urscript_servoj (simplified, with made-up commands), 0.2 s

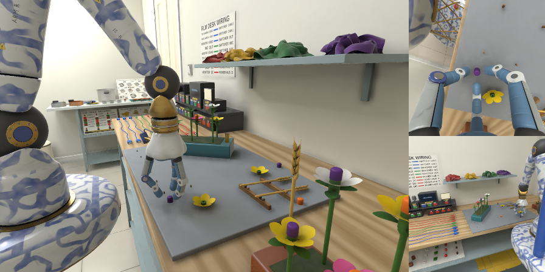R joints -29 10 -40 139 11 34 -13, 342 -45 43, -1 0 -100, 99 -13 -1, 33, tips 0 -23 147, 22 12 147, -22 12 147. Torso joints 538. Base. Camera 222 -549 323, 38 88 -28, 92 -40 -3
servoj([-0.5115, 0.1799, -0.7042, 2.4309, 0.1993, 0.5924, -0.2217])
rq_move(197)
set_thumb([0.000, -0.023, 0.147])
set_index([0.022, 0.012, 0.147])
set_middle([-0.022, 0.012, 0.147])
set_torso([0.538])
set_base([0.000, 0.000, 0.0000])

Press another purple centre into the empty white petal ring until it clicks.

servoj([-0.5260, 0.2213, -0.7267, 2.4401, 0.2695, 0.5605, -0.2899])
rq_move(208)
set_thumb([0.000, -0.018, 0.145])
set_index([0.016, 0.009, 0.145])
set_middle([-0.016, 0.009, 0.145])
set_base([0.000, 0.000, -0.0001])
